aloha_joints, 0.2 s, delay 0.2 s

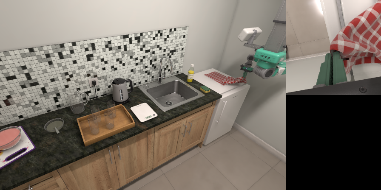R joints 109 85 -88 135 94 -97 -63, 229 -210 1001, -7 8 -99, 100 0 -7, 3. Torso joints 150. Base. Camera -566 1566 1837, 72 -41 -57, -50 -87 -1
[1.898, 1.480, -1.531, 2.363, 1.642, -1.694, -1.096, 0.02, 0.150, 0.000, 0.000, 0.000]

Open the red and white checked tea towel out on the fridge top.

[2.113, 1.386, -1.776, 2.429, 1.447, -1.621, -1.233, 0.05, 0.154, 0.000, 0.000, 0.000]
